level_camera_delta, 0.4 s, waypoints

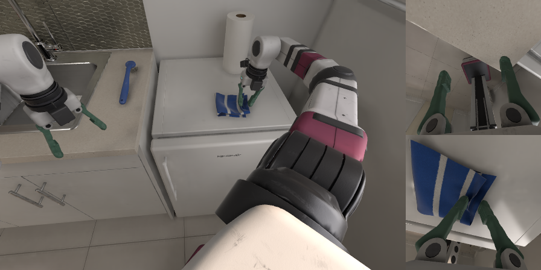R 168 466 549, -9 100 -1, 99 9 5, 23. L -311 360 286, 0 100 0, 64 0 77, 100. Camera 1340, 0 77 63, 100 0 0

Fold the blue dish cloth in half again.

R498509499500500501487 L500500500
